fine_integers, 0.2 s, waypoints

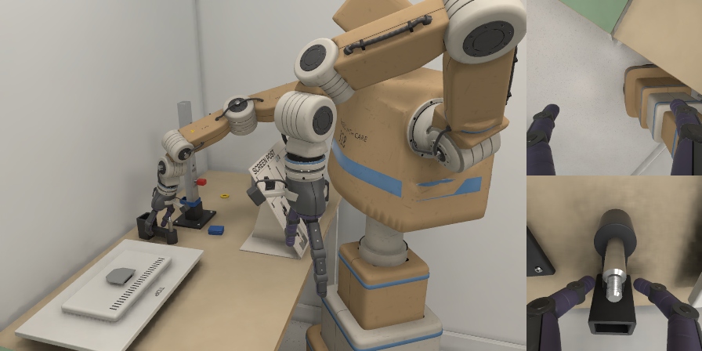R 585 -371 800, 27 -25 -93, 67 74 0, 45, tips 0 -31 147, 0 31 147. L 351 349 1065, 0 0 -100, 0 -100 0, 126, tips 0 75 146, 0 -74 147. Base. Camera 558 925 1447, -23 -91 -36, -97 25 -3
58526,-37095,80040,10025,25931,-1958,4518,0,-3114,14651,0,3064,14669,35087,34870,106456,31404,5,-30,12610,0,7457,14601,0,-7408,14653,0,0,0

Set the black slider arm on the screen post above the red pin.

58665,-37046,79329,10014,25903,-1956,4570,0,-3138,14656,0,3098,14675,35071,34838,106467,31402,4,-30,12610,0,7458,14601,0,-7409,14653,-7,-24,0
